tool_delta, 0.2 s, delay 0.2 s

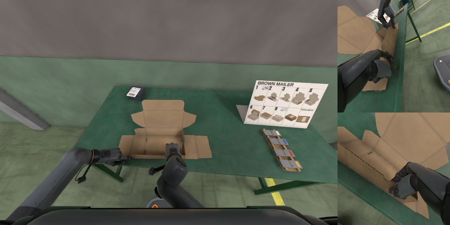R 6 609 225, 0 100 7, -1 -7 100, 0, tips 17 37 123, 24 51 124, 6 51 123, -13 51 121. L -271 658 209, 13 99 6, -91 14 -39, 0, tips 35 -77 94, 30 -110 120, 6 -40 65, -13 -37 59. Base. Head 0 49. Camera 667, 0 75 66, 100 0 0

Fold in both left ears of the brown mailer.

R500500504501500500500t504528487i499483492m500495497r500496498 L475481502499501499500t500500501i500501500m500500501r500500501 B500500500 E499500
